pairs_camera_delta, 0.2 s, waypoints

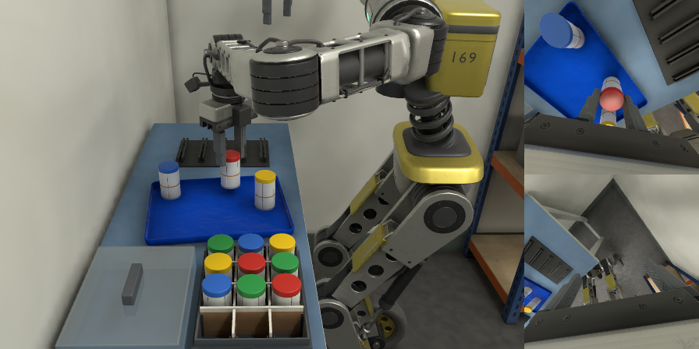R 42 -429 1323, -1 87 49, 47 -43 77, 110. L -64 -38 983, -1 87 48, 69 -34 63, 39. Base. Camera 533, 1 -87 -48

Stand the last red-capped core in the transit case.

L: position x=+0 y=-28 z=-14 rotation rx=+0.1 ry=+0.0 rz=+0.0 grip=-5 | base forward=+0 left=+0 turn_left=+0.0
